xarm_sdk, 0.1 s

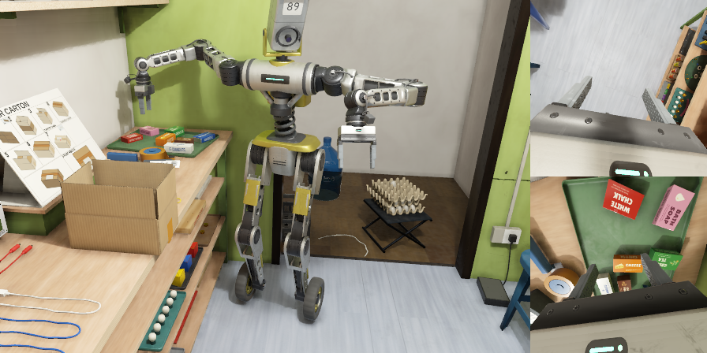R 64 -662 170, 1 1 -100, -96 -29 -1, 76. L 408 398 180, 38 17 -91, 42 -91 1, 90. Base. Camera 1731 620 675, -86 -35 -38, -38 92 1
right.set_servo_cartesian([64.4, -662.4, 169.9, -179.6, 0.2, -73.2])
right.set_gripper_position(587)
left.set_servo_cartesian([408.5, 397.5, 179.8, 179.4, -24.8, 25.1])
left.set_gripper_position(696)
base.move(0.0, 0.0, 0.0)

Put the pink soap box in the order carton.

right.set_servo_cartesian([25.2, -693.3, 147.7, -180.0, -0.1, -82.2])
left.set_servo_cartesian([408.5, 397.5, 179.9, 179.5, -24.8, 25.1])
base.move(0.1, 0.1, 0.0)
